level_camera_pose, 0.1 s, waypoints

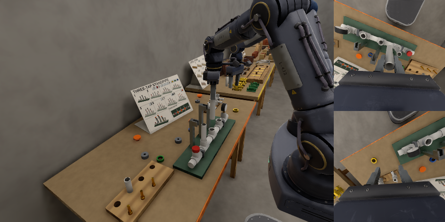R 383 387 1053, 0 100 0, -82 0 -58, 52. L 186 323 759, 0 100 -1, -31 -1 -95, 24. Base. Camera 628, -4 45 89, 100 9 0
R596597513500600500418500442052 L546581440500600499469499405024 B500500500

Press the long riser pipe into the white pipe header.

R596597513499600501418500442052 L549595451500600500468500405014
